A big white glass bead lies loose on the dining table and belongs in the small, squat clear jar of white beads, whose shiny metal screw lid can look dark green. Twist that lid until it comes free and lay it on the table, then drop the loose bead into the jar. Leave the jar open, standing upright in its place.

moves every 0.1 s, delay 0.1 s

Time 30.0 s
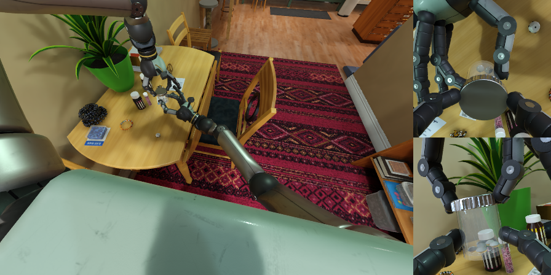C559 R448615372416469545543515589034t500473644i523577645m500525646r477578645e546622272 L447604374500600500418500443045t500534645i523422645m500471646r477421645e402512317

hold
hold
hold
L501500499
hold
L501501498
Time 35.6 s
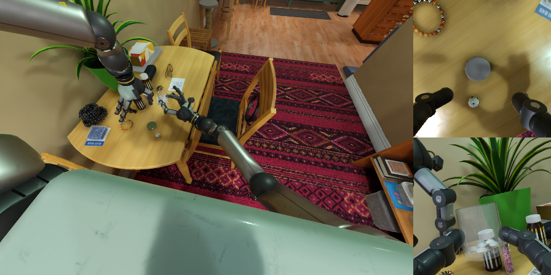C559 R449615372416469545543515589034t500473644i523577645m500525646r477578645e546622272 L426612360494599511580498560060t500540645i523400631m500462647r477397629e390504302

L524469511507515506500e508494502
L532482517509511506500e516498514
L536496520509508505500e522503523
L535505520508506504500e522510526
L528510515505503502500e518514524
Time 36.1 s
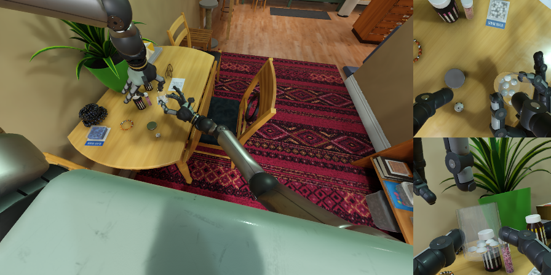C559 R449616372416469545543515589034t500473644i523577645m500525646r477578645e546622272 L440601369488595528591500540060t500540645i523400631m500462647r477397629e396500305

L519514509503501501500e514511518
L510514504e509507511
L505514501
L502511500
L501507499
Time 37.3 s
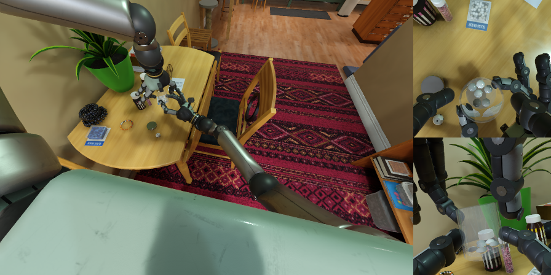C559 R449615372416469545543515589034t500473644i523578645m500525646r477578645e546622272 L447609373487594531592500539055t500538645i523400632m500465647r477397629e403506314

Rt500518494m500469486 Lt500488500m500511500
Rt500517495m500470487 Lt500497499m500504499
Rm500471488 Lt500495498i500499499m500511496r500502502
Rt500516495m500472488 Lt500490496i500502502m500520492r500505504
Rm500473489 Lt500486495i500505504m500524491r500508506
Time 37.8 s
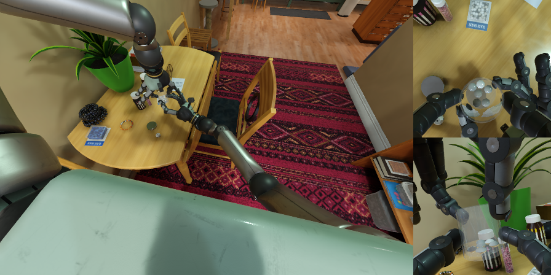C559 R449615372416469545543515589034t500472645i523578646m500525646r477578645e546622272 L447609373487594531592500539038t500529645i523401632m500473647r477398630e403506314

Lt500486496i500507505m500522492r500507506
Lt500485496i500507505m500523492r500506505
Rt500516496 L501500499i500506504r500507505
Li500507504
Rm500474490
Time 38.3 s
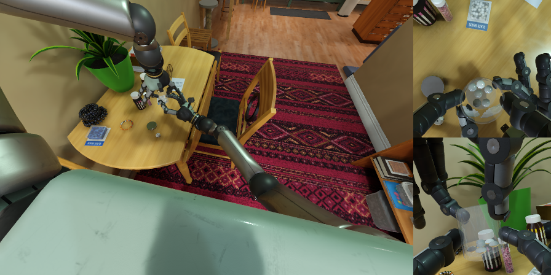C559 R449615372416469545543515589035t500472645i523578646m500525646r477578645e546622272 L447609373487594531592500539035t500527644i523409638m500475646r477407637e403506314

Li500506504m500524492r500504503
Rt500508498m500486496 Li500506503r500505503
Rt500500499m500499500
Rt500499500m500501500 Li500502501r500501500
Rt500499500 Li500503501r500501500
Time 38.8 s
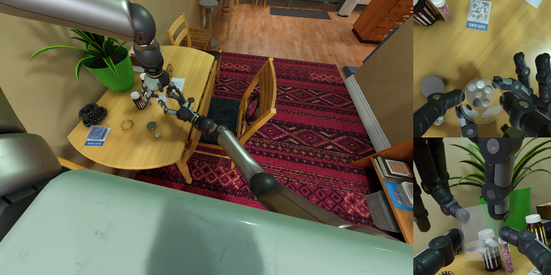C559 R449615372416469545543515589036t500471645i523578646m500525646r477578645e546622272 L447609373487594531592500539035t500527644i523418644m500475646r477415643e403506314

Rt500499500m500500499 Li500503501r500502501
Rt500499500i500502499m500501500r500502499
Rt500495500i500503499m500505500r500503499 Li500502501r500504502
Rt500492500i500514492m500509500r500514493
Rt500491500i500517490m500510500r500517491
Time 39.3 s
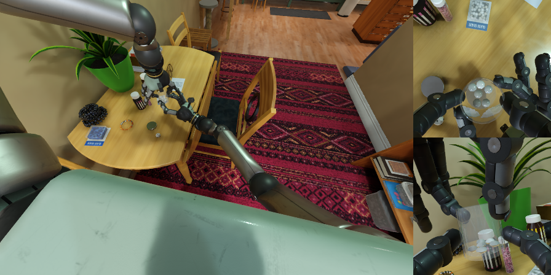C559 R449615372416469545543515589041t500469645i523579645m500528646r477579644e546622272 L447609373487594531592500539035t500527644i523422645m500475646r477418643e403506314

Ri500517489m500507500r500516490
Rt500496500i500512491r500512491 Lr500502501
Ri500508493m500501500r500505496
R503500498t500497500i500505495m500503500
R506500496t500494500i500504497m500506500r500504497
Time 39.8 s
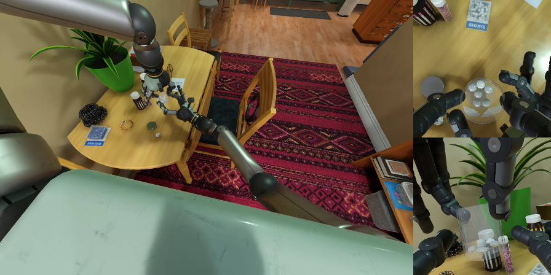C559 R448615372416469545543515589058t500461645i523598633m500537646r477596635e546622272 L447609373487594531592500539035t500527644i523422645m500475646r477421645e403506314

R507501495r500504496
Rr500504496 Le507491497
Le511485496
R504499497r500502498 L500500499e510486496
R513499492 L499500499500501500500e504493497
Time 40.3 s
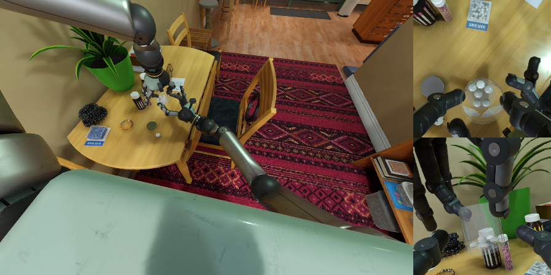C559 R450616371416469545543515589069t500456645i523603629m500543646r477599633e548624270 L447609373487594531592500539035t500527644i523422645m500475646r477421645e405503313

R523500487 L496501498500502500500
R532498482r500505496 L486501496500505500500
R537496479 L476502494500508500500
R542495476 L465504492500511500500
R543494475 L457504491500513500500
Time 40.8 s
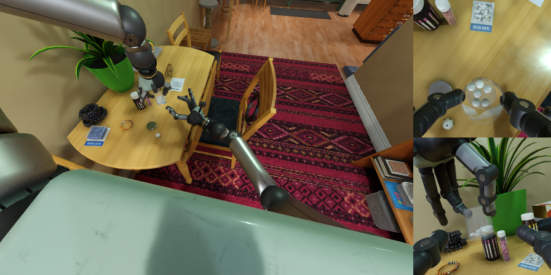C559 R463615364416470546543515589070t500456645i523602629m500543646r477599632e557629261 L441609372489594532595500532035t500527644i523422645m500475646r477421645e399502309

R539495478r500502498e530506477 L452504491500515500500
R534495482 L448506490500517500500
R522497487 L447508490500517500500
R512499492r500503498 L449509490500516500500
L451510491500516501500e464538462
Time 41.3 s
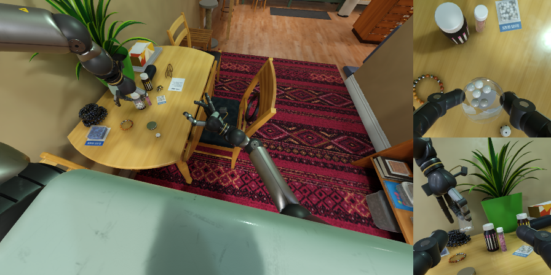C559 R482612354416470546543515589070t500456645i523602629m500543646r477600631e571633248 L415612368499594534600499504035t500527644i523422645m500475646r477421645e373514290

Rr500502498 L455512492500516501500e475527467
L456515494500515501500e487511475
L460515498501513501500e494503484
R502500499 L468516505500509501500
L478517512500506501500
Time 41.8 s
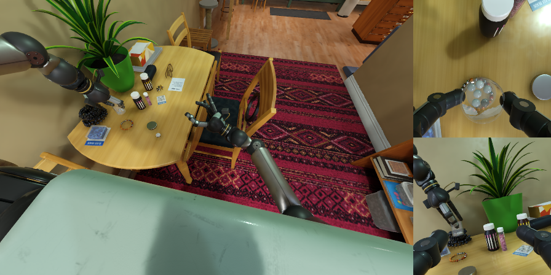C559 R484612353416469546543515589070t500456645i523602629m500543646r477603629e572633248 L391619365509594533597499475035t500527644i523422645m500475646r477421645e361526274

L488518519
L493517522e508503524
L495517526e517488533
L498517530
L502517529
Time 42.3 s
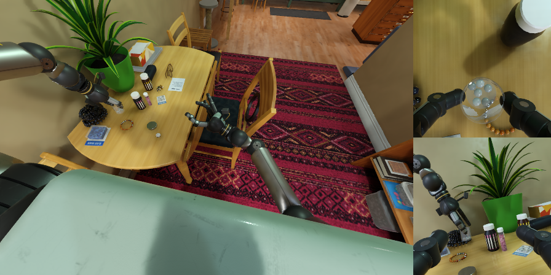C559 R484612353416469546543515589070t500456645i523602629m500543646r477603629e572633248 L383629376510594532595500470035t500527644i523422645m500475646r477421645e365528285

L502515524
L502514518
L502514512e515499521
L502512507e512497515
L502509503e508499510
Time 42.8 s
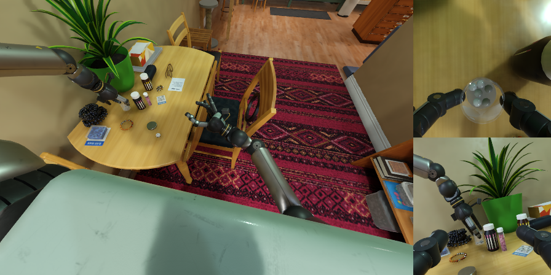C559 R484612353416469546543515589070t500456645i523602629m500543646r477603629e572633247 L383638388510594532595500470035t500527644i523422645m500475646r477421645e374528300

L501506500e506498506
L500504499e505496504
hold
hold
hold
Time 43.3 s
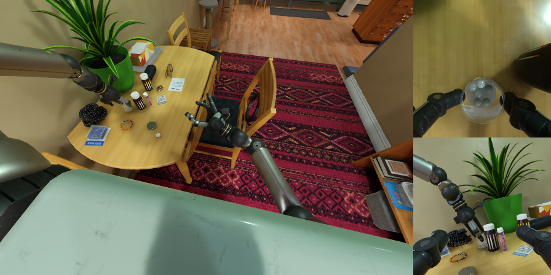C559 R484612353416469546543515589070t500456645i523602629m500543646r477603629e572633247 L383641389510594533596500470035t500527644i523422645m500475646r477421645e377527303

hold
Lt500491497m500514496
Lt500498500m500503500
Lt500501500m500499500
hold
Lt500501500
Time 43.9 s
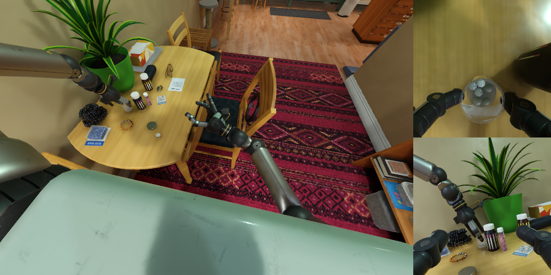C559 R484612353416469546543515589070t500456645i523602629m500543646r477603629e572633247 L383641389510594533596500470037t500528644i523422645m500473646r477421645e376527303

Lt500501500m500500499
Lt500504500m500497500
Lt500509500i500489494m500491500r500489494
Lt500511500i500484491m500488500r500483490
Lt500508500i500480488m500491500r500483489
Li500485490m500496500r500486490
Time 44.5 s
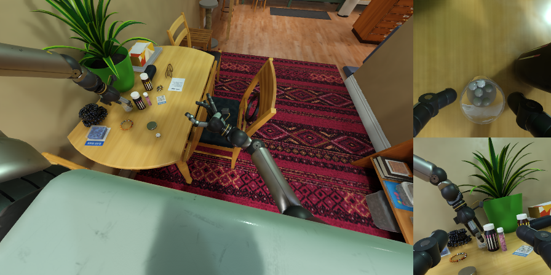C559 R484612353416469546543515589070t500456645i523602629m500543646r477603629e572633247 L383641389510594533596500470055t500537645i523412640m500464646r477410639e377527303

Li500490492
L501499499i500495495r500494495
L500496497i500497497r500497497
L500491495i500496496
L499484493i500496496r500497497
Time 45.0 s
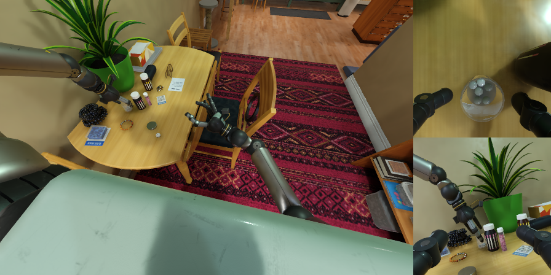C559 R484612353416469546543515589070t500456645i523602629m500543646r477603629e572633247 L383640388510594533596500470060t500539644i523402633m500462646r477400632e376526303

L499479489r500497498
L500476483
L501477476r500497497
L502479469
L505483464t500497501m500503501
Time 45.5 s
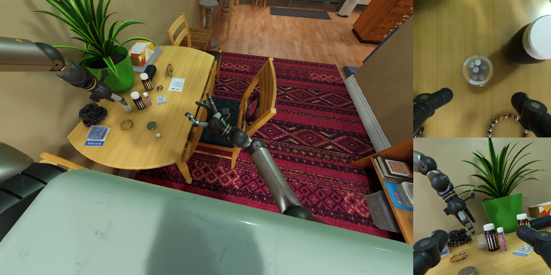C559 R484612353416469545543515589070t500456645i523602629m500543646r477603629e572633247 L383628380510594533596500470060t500539644i523402633m500462646r477398630e371520293

L510486462499499500500t500499500m500502500
L516489463497497500500t500494500i500497497m500509500r500502502
L526493466495494501500t500498500i500495496m500502500r500500501
L536497471493491501500m500502500
L546501475492489501500t500492499i500497497m500511498r500503502
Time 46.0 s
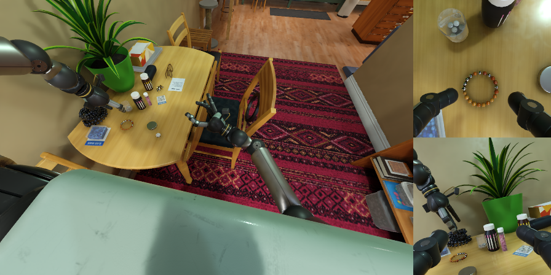C559 R484612353416469545543515589070t500456645i523602629m500543646r477603629e572633248 L392622361507595529597500477051t500536645i523402633m500467646r477398629e367514279

L551504478491487501500t500499500i500496497m500500501r500500499
L554506480490486501500t500499500m500499500r500498498
L553509480490486501500r500498498
L550516481490486500500m500497500
L546522482491486499500r500497498
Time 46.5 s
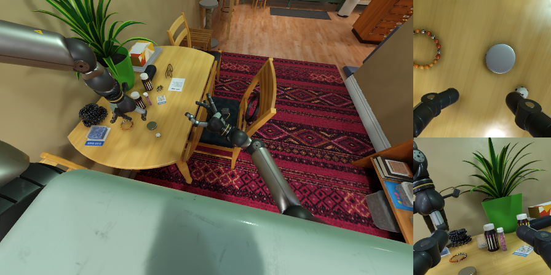C559 R484612353416469546543515589070t500456645i523602629m500543646r477603629e572633248 L419625349500599514600500502048t500534645i523399631m500468646r477402633e378509293

L540525485491487499500r500497498
L532524488493489499500r500496496
L521518492495493499500r500497497
L512510494497496499500r500497497
L505504497r500497498
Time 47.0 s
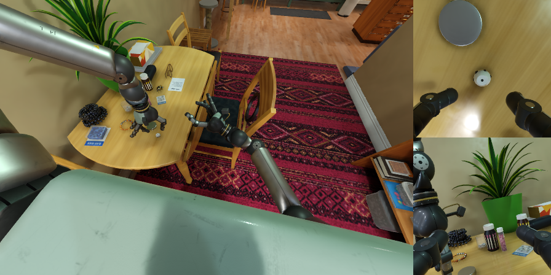C559 R483612353416469546543515589070t500456645i523602629m500543646r477603629e572633247 L436636343499600500598501521049t500534645i523399630m500467646r477401633e393511311

hold
Lr500496496
Lr500498498
hold
hold
hold
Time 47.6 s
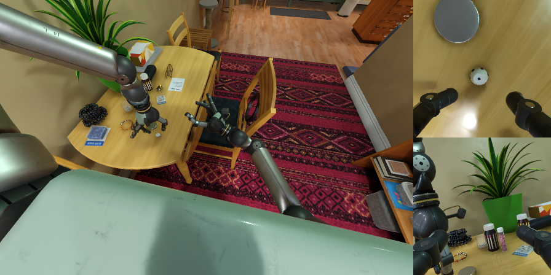C559 R484612353416469546543515589070t500456645i523602629m500543646r477603629e572633247 L437637343500600500598500522049t500534645i523399630m500467646r477398629e394512312

hold
L499503500t500498500m500503500
L499507501i500499499
L498513501501500499500t500495500i500501500m500508499r500503503
L498517501t500498500i500499499m500502500r500499500
L498518499t500498500m500504500r500501500
L500515499i500497498m500498500r500499499
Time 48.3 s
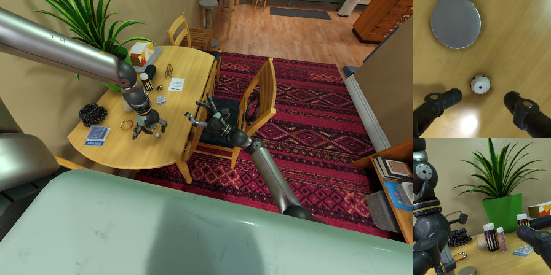C559 R483612353416469546543515589070t500456645i523602629m500543646r477603629e572633247 L436642343501600500598499522041t500531645i523401633m500473646r477398630e394515314

L501511499i500496496m500499500
L501507500i500497497
Li500498498r500497497
hold
Lt500499500m500501500r500498498
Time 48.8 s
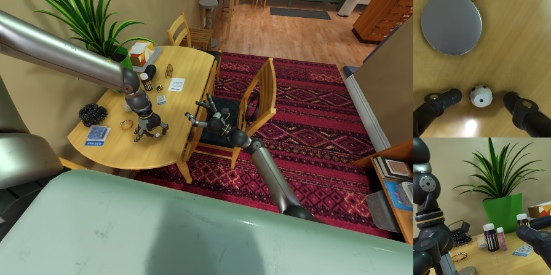C559 R484612353416469546543515589070t500456645i523602629m500543646r477603629e572633247 L435647344501600500598499522042t500531645i523397629m500472646r477400631e395518316

Lt500495500m500504500
Lt500492500m500508500
Lt500489500m500511500
Lt500488500m500511500
hold
Lt500497499i500501501m500505499r500498498
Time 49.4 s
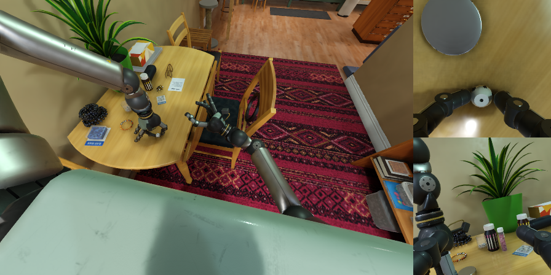C559 R484612353416469546543515589070t500456645i523602629m500543646r477603629e572633247 L435647344501600500598499522020t500520645i523397629m500482646r477400632e395518316

Lt500495498i500506505m500509497r500501501
Lt500493497m500513495r500505504
Li500506505r500507505
Lt500492497i500506505r500507505
Li500506505r500507505
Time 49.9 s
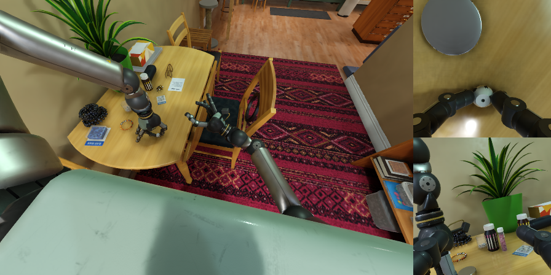C559 R484612353416469546543515589070t500456645i523602629m500543646r477603629e572633247 L435647344501600500598499522016t500519645i523403634m500485646r477406636e395518316

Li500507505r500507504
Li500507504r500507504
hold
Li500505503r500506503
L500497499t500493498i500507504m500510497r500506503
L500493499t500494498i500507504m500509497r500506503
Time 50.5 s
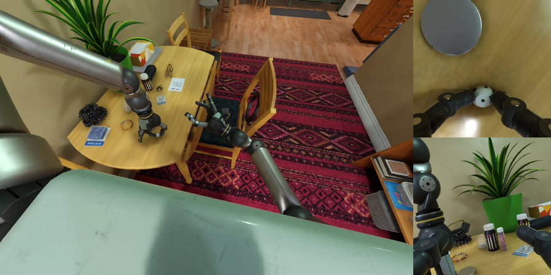C559 R484612353416469546543515589070t500456645i523602629m500543646r477603629e572633247 L435647344501600500598499522016t500518644i523413640m500485646r477415642e395518316

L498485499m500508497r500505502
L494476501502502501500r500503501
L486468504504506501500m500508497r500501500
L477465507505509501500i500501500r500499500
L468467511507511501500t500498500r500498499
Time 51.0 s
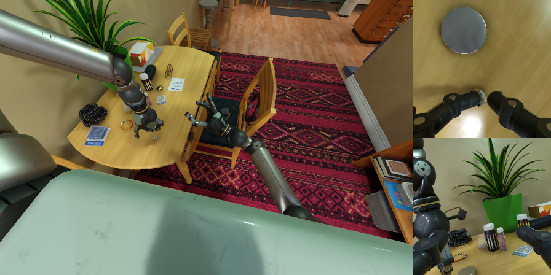C559 R483612353416469545543515589070t500456645i523602629m500543646r477603629e572633247 L432637345500600503598499517005t500514643i523419644m500491643r477422645e390512309

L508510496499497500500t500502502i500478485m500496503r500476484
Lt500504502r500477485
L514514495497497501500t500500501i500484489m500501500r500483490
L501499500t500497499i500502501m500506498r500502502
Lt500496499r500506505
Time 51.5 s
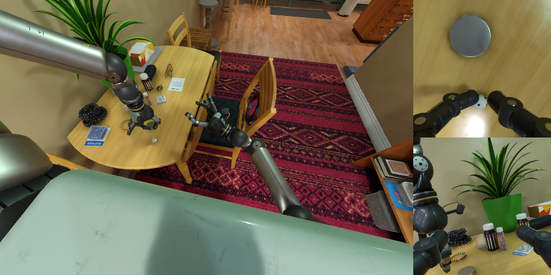C559 R484612353417469546543515589070t500456645i523602629m500543646r477603629e571633247 L431635345500600504599500516008t500515644i523401632m500489646r477400631e389511307

Li500505504m500503499r500505504
L502502497499500500500t500504500i500499499m500494501
L502504494t500514502i500494496m500483503r500493494
L502507489499500500500t500518502i500492494m500478503
L502509486499500500500t500516501m500482502
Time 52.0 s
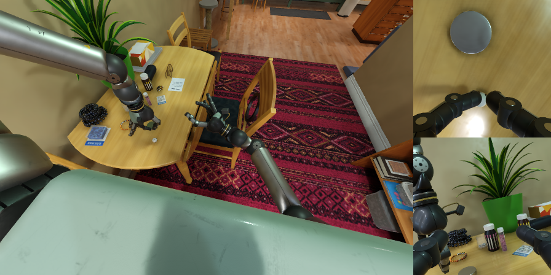C559 R484612353416469546543515589070t500456645i523602629m500543646r477603629e572633247 L431636344500600503599500516008t500515644i523405635m500489645r477408638e390511308

L502510484498500500500i500496497r500495496
L503511484t500505500
L503513487499500500500
L502514491499500500500r500496497
L501514495r500496497
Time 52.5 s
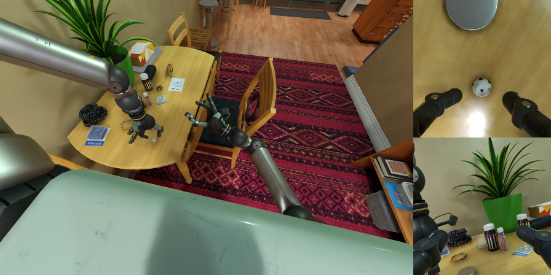C559 R484612353416469546543515589070t500456645i523602629m500543646r477603629e572633248 L432641336500600501599500516041t500530645i523397629m500472647r477405635e389514310

L501513497r500496497
L501510499r500496496
L500506500r500496496
L500503499
hold
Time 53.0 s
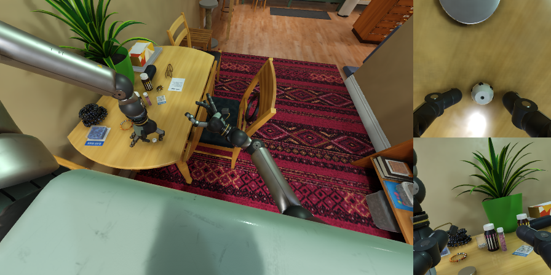C559 R484612353416469546543515589070t500456645i523602629m500543646r477603629e572633247 L432647335500600500599500516041t500530645i523397629m500471647r477400631e391517313

Lt500499500m500501500
Lt500496500m500505500
Lt500492500m500508500
Lt500489500m500511500
Lt500488500m500512500
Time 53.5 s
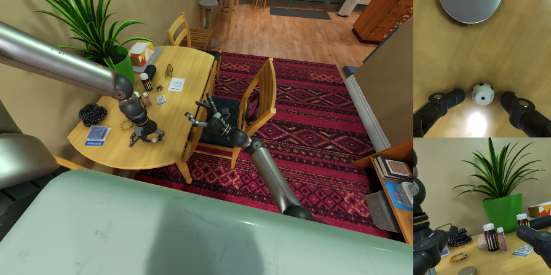C559 R484612353416469546543515589070t500456645i523602629m500543646r477603629e572633247 L432647335500600500599500516032t500526645i523397629m500476647r477398629e390518313

Lt500496500m500502499
Lt500495499i500501501m500507498r500502502
Lt500493497i500504504m500512495r500505504
Lt500492497i500508506m500515495r500506505
Li500508506m500512496r500506505
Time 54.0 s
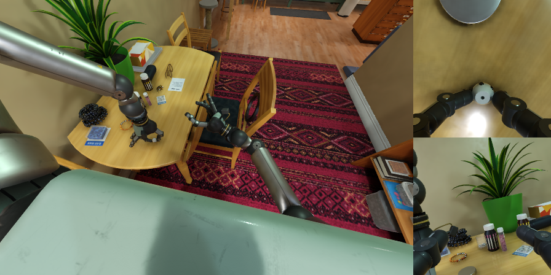C559 R484612353416469546543515589070t500456645i523602629m500543646r477603629e572633247 L432647335500600500599500516018t500519645i523399631m500484646r477400631e390518313

Lt500492497i500506505m500512496r500506505
Li500507505r500507505
Li500507504r500507505
Li500507504r500507504
Li500507504r500507504
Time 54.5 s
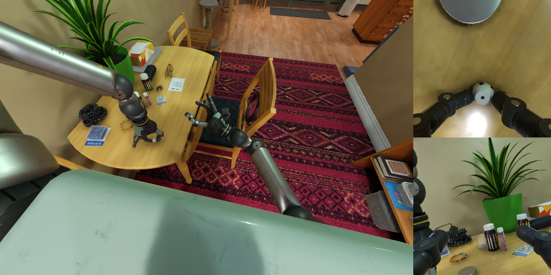C559 R484612353416469546543515589070t500456645i523602629m500543646r477603629e572633247 L432647335500600500599500516017t500519645i523411640m500484646r477410638e390518313

Lt500493498i500506503m500511496r500506503
Lt500497499i500502501m500505498r500500501
Lt500501500i500497498m500499500r500496498
hold
Lt500501500
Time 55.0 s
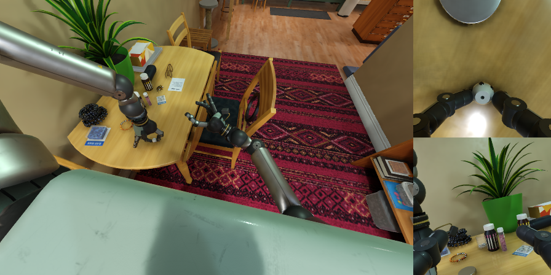C559 R484612353416469546543515589070t500456645i523602629m500543646r477603629e572633248 L432647335500600500599500516019t500520645i523415641m500483646r477412640e390518313

Lt500501500m500499500
Lt500502500m500498500
Lt500504500m500496500
Lm500497500
Lt500502500i500493496m500497500r500494496
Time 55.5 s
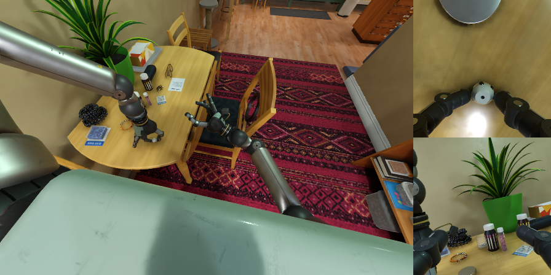C559 R484612353416469546543515589070t500456645i523602629m500543646r477603629e572633247 L432647335500600500599500516025t500522645i523413640m500480646r477411639e390518313

Lt500501500i500490493r500491493
L501501500i500489492r500490492
L500502502t500499500i500490492m500501500r500491493
L500502502t500496500m500504500r500494495
Lt500492500m500505500
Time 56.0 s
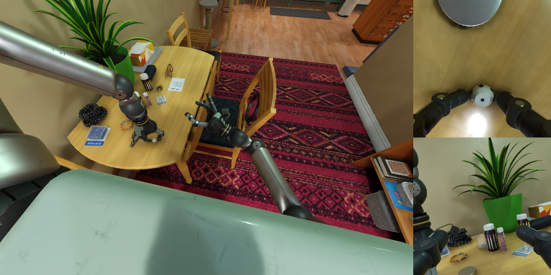C559 R484612353416469546543515589070t500456645i523602629m500543646r477603629e572633248 L432648336500600500599500516027t500523645i523400631m500478647r477399631e391518313

L501501500500500500500t500495500m500505500
Lt500495500m500505500
Lt500499499m500504498
Lt500496498i500503503m500509497r500499499
Lt500492497i500506505m500513495r500502502
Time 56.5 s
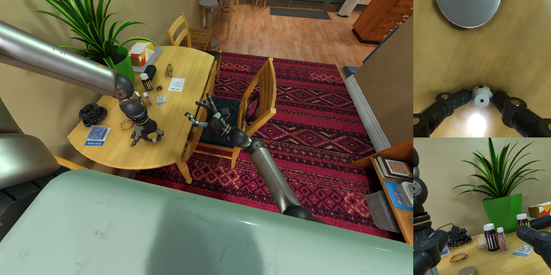C559 R483612353416469546543515589070t500456645i523602629m500543646r477603629e572633248 L432648336500600500599500516020t500520645i523398629m500482647r477401632e391518313

L500501499r500505504
Lt500491497i500506505r500506505
Li500506505m500512496r500506504
Li500507505r500505504
L500500499
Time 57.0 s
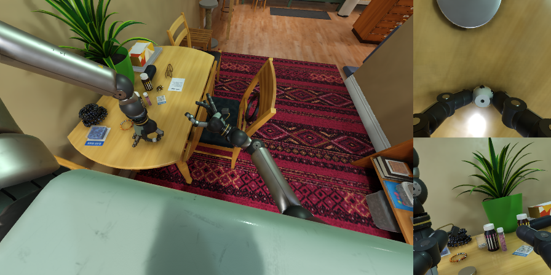C559 R483612353416469546543515589070t500456645i523602629m500543646r477603629e572633248 L432648336500600500599500516018t500519645i523406636m500483646r477409639e391518313

L500499499
L501495499i500505503
L501492499i500506503
L498487501501501500500
L494480503501502500500i500505503r500501501
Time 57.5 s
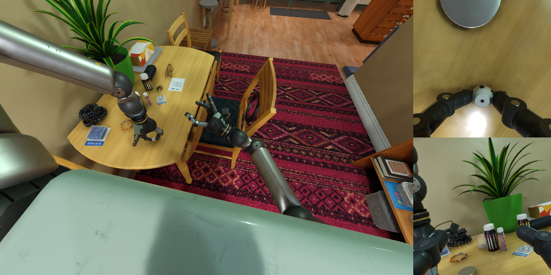C559 R484612353416469546543515589070t500456645i523602629m500543646r477603629e572633247 L432645336500600500599500516018t500519644i523415642m500483646r477411640e390517312

L486475507503505500500i500505502
L476474513506508501500
L468475517508510501500
L463477520508511501500i500502501
L461482521508511500500
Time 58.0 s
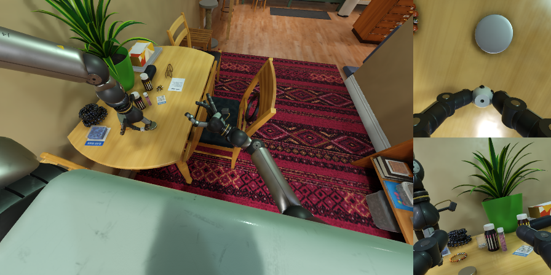C559 R484612353416469545543515589070t500456645i523602629m500543646r477603629e572633248 L420632343501600510600499503018t500519644i523421644m500483646r477413641e381511299

L460485521509511500500
L459487521509511499500
L458487522509511499500
L458489523509511500500
L461491523508511500500
